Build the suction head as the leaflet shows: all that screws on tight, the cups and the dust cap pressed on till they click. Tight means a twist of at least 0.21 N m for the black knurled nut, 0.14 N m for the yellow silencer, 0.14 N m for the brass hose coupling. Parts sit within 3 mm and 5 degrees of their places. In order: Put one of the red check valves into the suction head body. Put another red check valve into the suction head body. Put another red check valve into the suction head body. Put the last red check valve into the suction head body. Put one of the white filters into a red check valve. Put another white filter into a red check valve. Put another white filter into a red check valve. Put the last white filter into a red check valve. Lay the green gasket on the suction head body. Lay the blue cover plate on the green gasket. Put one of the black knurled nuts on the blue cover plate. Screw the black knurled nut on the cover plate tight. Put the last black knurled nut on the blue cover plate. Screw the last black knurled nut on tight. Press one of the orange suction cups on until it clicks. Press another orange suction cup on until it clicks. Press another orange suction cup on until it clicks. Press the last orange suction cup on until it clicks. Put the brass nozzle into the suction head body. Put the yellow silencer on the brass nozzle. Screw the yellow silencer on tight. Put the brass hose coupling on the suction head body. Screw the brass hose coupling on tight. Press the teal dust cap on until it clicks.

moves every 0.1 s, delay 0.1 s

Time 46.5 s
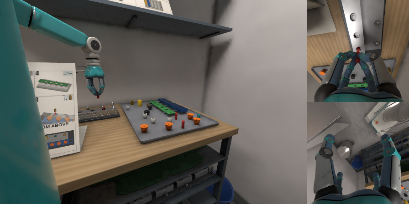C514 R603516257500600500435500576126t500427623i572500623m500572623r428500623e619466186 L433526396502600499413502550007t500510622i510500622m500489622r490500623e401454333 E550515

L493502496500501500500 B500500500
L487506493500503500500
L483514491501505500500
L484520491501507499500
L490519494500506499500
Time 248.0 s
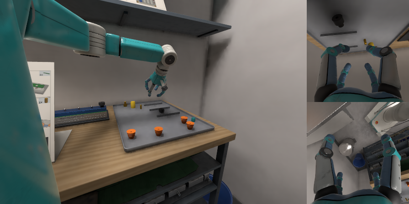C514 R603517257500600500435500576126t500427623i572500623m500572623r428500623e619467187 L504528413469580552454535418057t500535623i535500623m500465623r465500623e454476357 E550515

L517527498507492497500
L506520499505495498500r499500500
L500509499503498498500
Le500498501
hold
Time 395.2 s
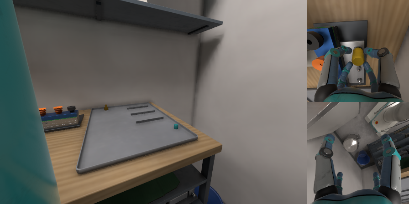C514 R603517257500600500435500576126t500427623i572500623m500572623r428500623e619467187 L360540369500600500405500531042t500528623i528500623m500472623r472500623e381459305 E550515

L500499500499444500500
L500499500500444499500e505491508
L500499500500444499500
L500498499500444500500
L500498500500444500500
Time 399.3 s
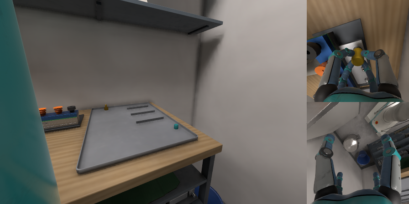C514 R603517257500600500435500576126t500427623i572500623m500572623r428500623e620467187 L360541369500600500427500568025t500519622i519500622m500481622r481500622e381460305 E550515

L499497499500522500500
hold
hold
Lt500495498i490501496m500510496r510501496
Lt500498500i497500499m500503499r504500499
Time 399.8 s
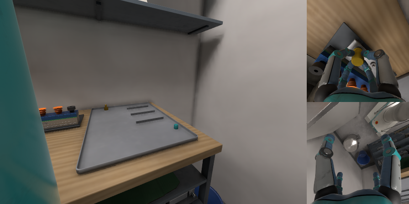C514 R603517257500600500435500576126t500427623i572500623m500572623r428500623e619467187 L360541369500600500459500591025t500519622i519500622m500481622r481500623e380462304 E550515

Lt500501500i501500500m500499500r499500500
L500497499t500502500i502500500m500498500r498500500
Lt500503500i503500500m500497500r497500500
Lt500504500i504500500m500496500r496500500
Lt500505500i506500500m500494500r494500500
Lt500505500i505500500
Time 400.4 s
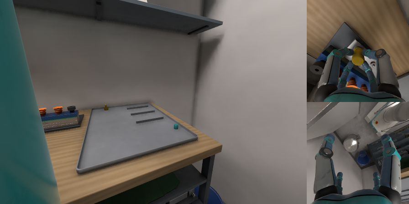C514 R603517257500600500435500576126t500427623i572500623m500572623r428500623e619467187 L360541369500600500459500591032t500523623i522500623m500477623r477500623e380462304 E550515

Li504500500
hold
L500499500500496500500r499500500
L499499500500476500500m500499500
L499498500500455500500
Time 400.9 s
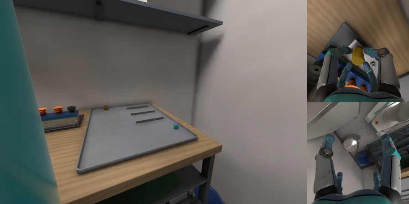C514 R603517257500600500435500576126t500427623i572500623m500572623r428500623e619467187 L360541369500600500457500590042t500528623i528500623m500472623r472500623e380462304 E550515

L500498500500445500500
L500499500500443500500
L500499500500443499500
L500498500500443499500e505489507
L500498499500443500500
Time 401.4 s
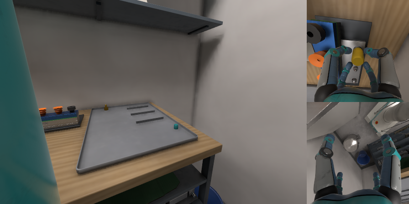C514 R603517257500600500435500576126t500427623i572500623m500572623r428500623e619467187 L360541369500600500401500515043t500528623i528500623m500472623r472500623e381458306 E550515

L500499500500443500500
L500499500500444499500
L500498500500444499500
L500498500500444500500
L500499500499443499500
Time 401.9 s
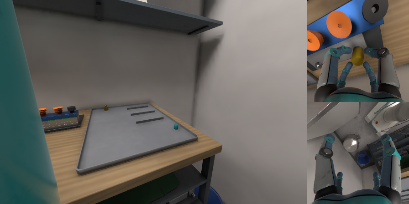C514 R603517257500600500435500576126t500427623i572500623m500572623r428500623e619467187 L360541369500600500440500420043t500528623i528500623m500472623r472500623e384453309 E550515

L500499500500443499500
L500498499500443500500
L500498499500444500500
L500499500500443499500
L500499500500443499500
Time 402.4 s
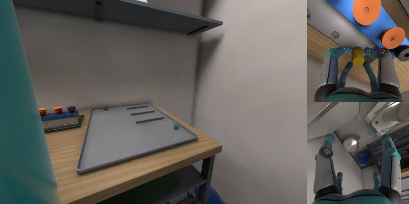C514 R603517257500600500435500576126t500427623i572500623m500572623r428500623e619467187 L360541369500600500542500409043t500528623i528500623m500472623r472500623e387449313 E550515

L500499500500443500500
L500498499499444500500
L500498500500448499500t500497500i497500500m500504500r504500500
L500499500500467499500t500489500i489500500m500511500r512500500
L500499499500488500500i489500500m500511500
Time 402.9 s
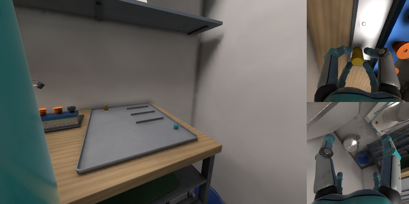C514 R603517257500600500435500576126t500427623i572500623m500572623r428500623e619467187 L360541369500600500600500492041t500527623i528500623m500472623r473500623e391447317 E550515

Lt500497499i495500498m500505498r506500498
Lt500494497i489500495m500512494r512500494
Lt500489494i482500491m500519490r519500490
L500498500500504500500t500488494i481500490m500520490r520500489
L500497500500524500500
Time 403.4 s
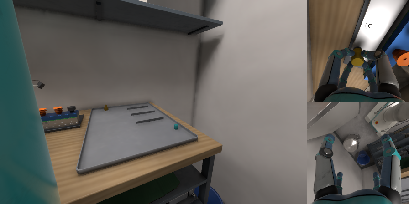C514 R603517257500600500435500576126t500427623i572500623m500572623r428500623e620467187 L360541369500600500600500503025t500518622i519500622m500480622r481500622e391446318 E550515

L500497500500546500500r519500490
L500497500501555500500t500490495
L500497500501557500500
L500497500500557500500
L500497501500557500500
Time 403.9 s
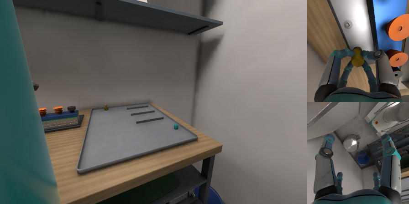C514 R603517257500600500435500576126t500427623i572500623m500572623r428500623e620467187 L360541369500600500572500431024t500518622i519500622m500480622r481500622e389448315 E550515

L500497501501556500500
L500497500501557500500
L500497501501557501500
L500496501501557501500
L500496500500557500500
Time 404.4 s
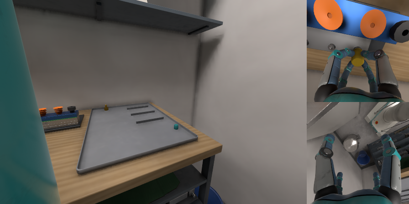C514 R603517257500600500435500576126t500427623i572500623m500572623r428500623e620467187 L360541369500600500473500404024t500518622i519500622m500480622r481500622e385452311 E550515

L500497500500557500500
L500496500501557500500
L500496500501557500500
L500496500500557501500
L500496500500557501500
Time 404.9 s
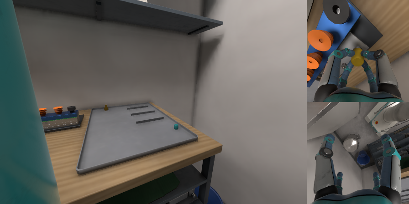C514 R603517257500600500435500576126t500427623i572500623m500572623r428500623e620467187 L360542369500600500403500478024t500518622i519500622m500480622r481500622e382457307 E550515

L500496500500557500500
L500496499501557500500
L500496499501557500500
L500496499500553501500
L500496499500533501500
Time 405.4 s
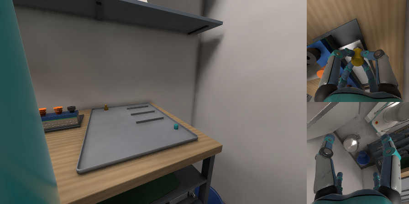C514 R603517257500600500435500576126t500427623i572500623m500572623r428500623e620467186 L360542369500600500435500576024t500518622i519500622m500480622r481500622e380462304 E550515

hold
hold
hold
Lt500495498i491500496m500510496r510500496
Lt500499500i499500500m500501500r501500500
Lt500501500i501500500m500499500r499500500
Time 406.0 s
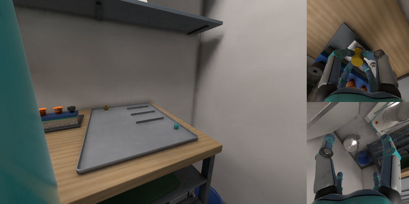C514 R603517257500600500435500576126t500427623i572500623m500572623r428500623e620467186 L360542369500600500459500591025t500518622i519500622m500480622r481500623e380463304 E550515

Lt500503500i502500500m500498500r498500500
Lt500503499i503500499m500497499r497500499
Lt500506500i506500500m500494500r494500500
Lr494500500
Lt500505501i505500501
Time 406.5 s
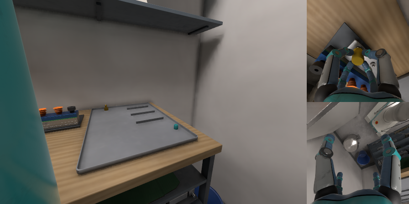C514 R603517257500600500435500576126t500427623i572500623m500572623r428500623e619467187 L360541369499600500459500591033t500523622i523500622m500476622r477500623e380463304 E550515

hold
hold
L500499500500488499500r499500500
L500499500500465499500e503493504
L500498499500449500500m500499500
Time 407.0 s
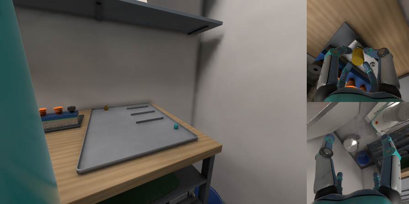C514 R603517257500600500435500576126t500427623i572500623m500572623r428500623e619467187 L360541369500600500452500588042t500528623i528500623m500473623r472500623e380463304 E550515

L500498499500444500500
L500498500500443499500
L500499500500443499500
L499499500500443500500
L500499500500443500500
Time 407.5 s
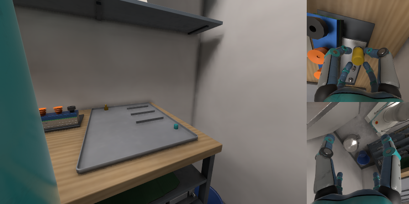C514 R603517257500600500435500576126t500427623i572500623m500572623r428500623e619467187 L360541369500600500400500504043t500528623i528500623m500472623r472500623e382457306 E550515

L500498500499443499500
L500498500500444499500
L500499500500444500500
L500499499500443500500
L500499499500443499500
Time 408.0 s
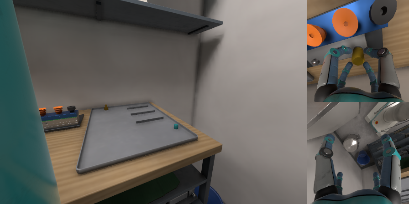C514 R603517257500600500435500576126t500427623i572500623m500572623r428500623e619467187 L360541369500600500449500414043t500528623i528500623m500472623r472500623e384453310 E550515

L500498500500443499500
L500498500500443499500
L500499500500444500500
L500499499499444500500
L500498500500443499500
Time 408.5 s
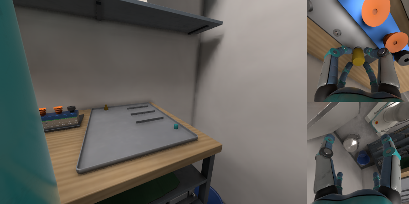C514 R603517257500600500435500576126t500427623i572500623m500572623r428500623e619467187 L360541369500600500552500414043t500528623i528500623m500472623r472500623e387449313 E550515

L500498500500443499500
L500499499500443500500
L500499500500456500500t500492500i492500500m500508500r508500500
L500498500500479500500t500489500i489500500m500511500r512500500
L499498499500495500500t500492500i492500500m500509500r509500500
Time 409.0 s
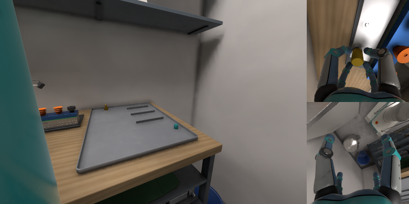C514 R603517257500600500435500576126t500427623i572500623m500572623r428500623e619467187 L360541369500600500600500498040t500526623i526500623m500473623r473500623e391447317 E550515

Lt500496498i493500497m500507497r508500497
Lt500492495i485500492m500515492r514500492
Lt500486491i477500486m500523486r522500486
L500498500500513500500t500486492i477500487m500523487r522500487
L500497500500536500500
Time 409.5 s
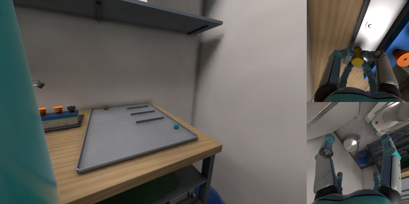C514 R603517257500600500435500576126t500427623i572500623m500572623r428500623e620467186 L360541369500600500600500502024t500518621i519500622m500480622r481500622e391447317 E550515

L500497500500551500500
L500497500501556500500t500487493
L500497500501557500500
L500497500500557500500
L500497500500557500500e496504495
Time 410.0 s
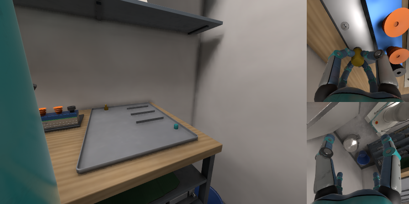C514 R603517257500600500435500576126t500427623i572500623m500572623r428500623e620467187 L360541369500600500565500424024t500518621i519500622m500480622r481500622e388449314 E550515

L500497501501557500500
L500497501501557501500
L500497501501557501500
L500497501500557500500
L500496501500557500500
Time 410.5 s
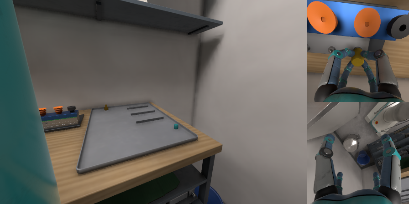C514 R603517257500600500435500576126t500427623i572500623m500572623r428500623e620467187 L360541369500600500464500407024t500518621i519500622m500480622r481500622e385452311 E550515

L501496500501557501500
L501496500501557501500
L501496500500558500500
L501496500500558500500
L501496499500558500500
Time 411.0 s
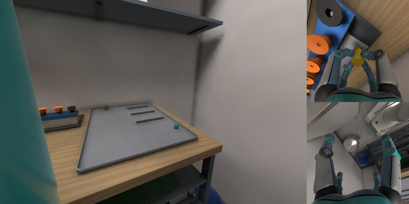C514 R603517257500600500435500576126t500427623i572500623m500572623r428500623e620467187 L360541369500600500401500488024t500518621i519500622m500480622r481500622e382457307 E550515

L500497499500558501500
L500497499500558501500
L500497499500558500500
L500498499500546500500
L500498499500524500500
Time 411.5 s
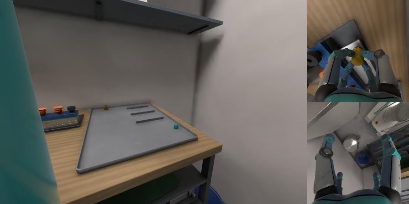C514 R603517257500600500435500576126t500427623i572500623m500572623r428500623e619467187 L360541369500600500441500581024t500518621i519500622m500481622r481500622e380462304 E550515

hold
Li478501488m500521489r522501488
hold
Lt500493497i488500495m500511495r512500495
Lt500499500i499500500m500501500r501500500
L500499499t500501500i501500500m500499500r499500500
Lt500502500i502500500m500497500r498500500
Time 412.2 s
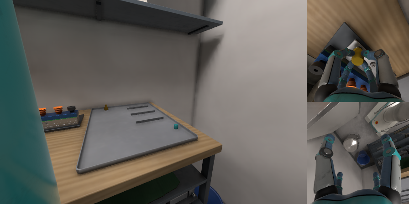C514 R603517257500600500435500576126t500427623i572500623m500572623r428500623e619467187 L360541369500600500458500591026t500520622i520500622m500480622r480500623e380462304 E550515

Lt500503499i503500499m500496499r497500499
Lt500508500i509500500m500492500r491500500
Lt500510501i509500501m500492501r491500501
Lt500507501i508500501m500493501r493500501
Lm500496501
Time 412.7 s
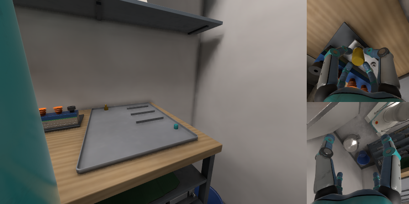C514 R603517257500600500435500576126t500427623i572500623m500572623r428500623e619467187 L360541369500600500459500591043t500529623i528500623m500472622r472500623e380463304 E550515

Lr498500500
hold
L499497500
Lm500499500
hold
hold
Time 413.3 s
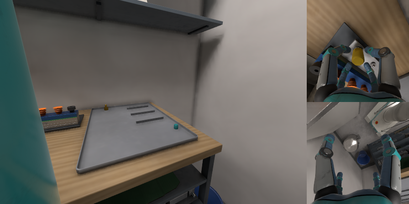C514 R603517257500600500435500576126t500427623i572500623m500572623r428500623e619467187 L360541369500600500459500591048t500531623i531500623m500469623r469500623e380462304 E550515

L500491500
L500482500t500501500
L501474500501497500500
L504470502502494501500
L511472507502493501500t500495499i493500498m500507498r507500498
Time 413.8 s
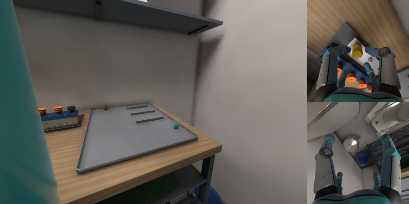C514 R603517257500600500435500576126t500427623i572500623m500572623r428500623e619467187 L360533370500600501456499590049t500531623i531500623m500469623r469500623e380460302 E550515

L518476513502492501500t500498500i498500500m500502500r502500500
L527486520502490500500t500495499i492500498m500508498r508500498
L534494525503488500500t500501501i502500501m500498501r499500501
L538498528504488500500m500498501r498500501
L539499529504487501500
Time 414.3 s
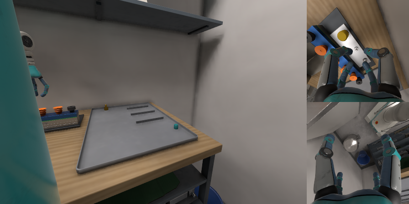C514 R603517257500600500435500576126t500427623i572500623m500572623r428500623e619467187 L374525380498600505441494580041t500528623i526500622m500473622r474500622e382455306 E550515

L540498530503487500500
L540498530503487500500
L539499529504487500500
L539499529504487500500
L537499527504488499500
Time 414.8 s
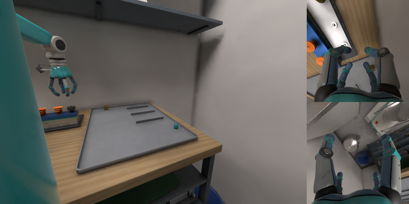C514 R603517257500600500435500576126t500427623i572500623m500572623r428500623e619467187 L396525397494599511423489563045t500529623i529500623m500471623r471500623e389453319 E550515

L534499525504489499500
L524500517503492500500
L514501510501495500500
L506501504
hold
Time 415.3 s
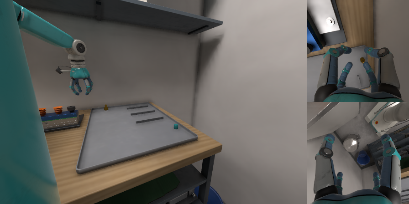C514 R603517257500600500435500576126t500427623i572500623m500572623r428500623e619467187 L409526407493599514414487550045t500529623i529500623m500471623r471500623e398453330 E550515

hold
hold
L499498500501500500500 B505500500
B517500500
B529500500
B535500501
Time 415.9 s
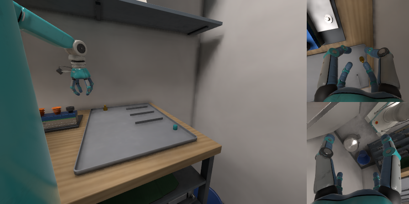C514 R603516257500600500435500576126t500427623i572500623m500572623r428500623e620467187 L409526407493599515414486549045t500529623i529500623m500471623r471500623e399453331 E550515

B531500501
B518500501
hold
hold
hold
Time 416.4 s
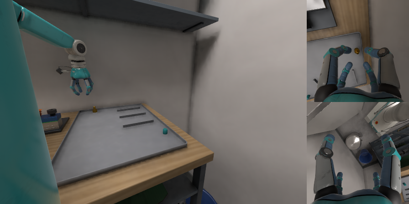C514 R603517257500600500435500576126t500427623i572500623m500572623r428500623e619466186 L409526407493599515414486549045t500529623i529500623m500471623r471500623e398453330 E550515

hold
hold
hold
hold
hold
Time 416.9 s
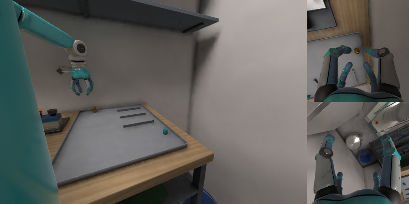C514 R603517257500600500435500576126t500427623i572500623m500572623r428500623e620467187 L409526407493599515414486549045t500529623i529500623m500471623r471500623e398453331 E550515

R500499500 L507504505501498500500
L514510510502495499500
L518520513502492499500
L518528513503490499500
L512525508502492499500
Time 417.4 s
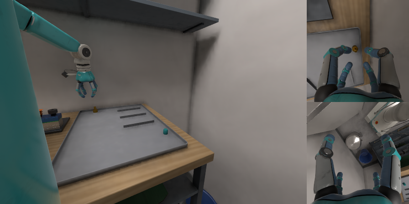C514 R603517257500600500435500576126t500427623i572500623m500572623r428500623e619467187 L414531411492598517411486543045t500529623i529500623m500471623r471500623e402454335 E550515

L504516503502495500500
L501507500
L500501499500499500500
hold
hold
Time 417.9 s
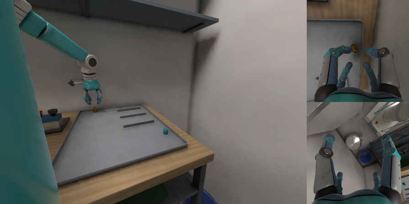C514 R603517257500600500435500576126t500427623i572500623m500572623r428500623e619467187 L418540413491598519407485534045t500529623i529500623m500471623r471500623e407456340 E550515

L500505499t500495500i496500500m500505500r505500500
L500513498
L500516498t500494500i495500500m500505500r505500500
L499515499t500496500i495500500m500505500r504500500
L499513499t500498499i498500499m500502499r502500499
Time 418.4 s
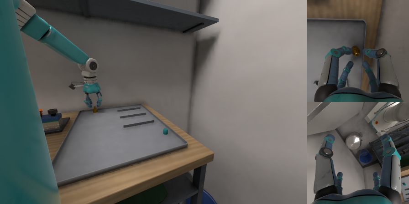C514 R603517257500600500435500576126t500427623i572500623m500572623r428500623e619467187 L418545413491598518407485534036t500524623i526500623m500475623r476500623e408457341 E550515

L500513499t500493498i491500497m500509497r510500497
L499511500t500498499i498500499m500503499r503500499
L499509500t500495499i493500498m500507498r507500498
L500505499t500498501i497500502m500501502r502500502
Lt500502501i494500502m500501502r497500502
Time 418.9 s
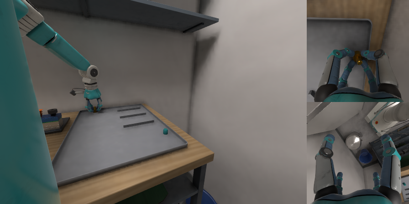C514 R603517257500600500435500576126t500427623i572500623m500572623r428500623e619467187 L418552413491598519407485534023t500519622i519500621m500482621r482500622e411460343 E550515

Lt500497499i498500499m500503499r504500498
Lt500491495i491500494m500511493r514500492
Li490500493m500511493r514500493
L499497500m500510495r512500495
L499493500t500493497r511500495
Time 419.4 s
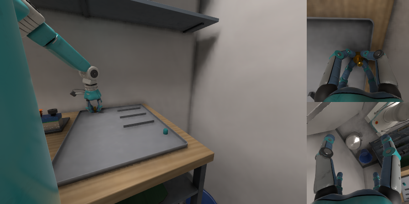C514 R603517257500600500435500576126t500427623i572500623m500572623r428500623e619467187 L418553413491598519407485534020t500517622i516500621m500484621r483500622e411460343 E550515

L499488500i491500496
L500478500
L500471499
L499474499
L499482499t500491496i489500495m501512495r513500494
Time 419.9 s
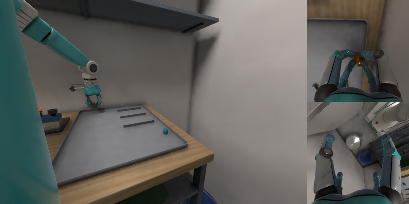C514 R603517257500600500435500576126t500427623i572500623m500572623r428500623e619467187 L418545413491598519407485534020t500518622i516500621m500484621r483500622e408458341 E550515

L499490500t500490495i487500493m501514493r515500492
L500495500t500489494i485500492m501516492r517500491
Lm501515491
Lm501515491
L499497499m501515491
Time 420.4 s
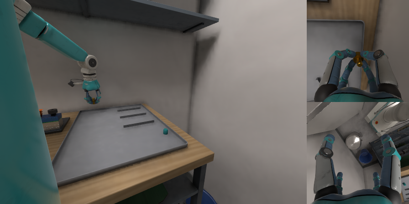C514 R603517257500600500435500576126t500427623i572500623m500572623r428500623e619467187 L418541413491598519407485534019t500517622i516500621m500484621r483500622e406456339 E550515

L498489498500496499500m501515492
L496479496500492499500
L488472491499488499500
L480469484498485499500m501515492
L473473481498484499500m501515492
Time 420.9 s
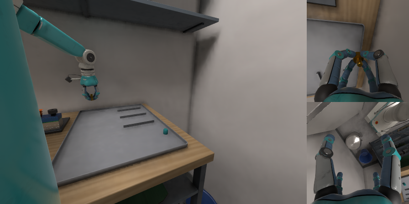C514 R603517257500600500435500576126t500427623i572500623m500572623r428500623e619467187 L415533411490598517404486524019t500517622i516500621m500484621r483500622e403455336 E550515

L467481479499484499500m502515492e480497479
L463489479499484499500t500489494m502515492e481499479
L463495478498483499500m502515492e484499480
L463498476498483499500m502515492r517499491
L466498474499483499500m502515492r517499491
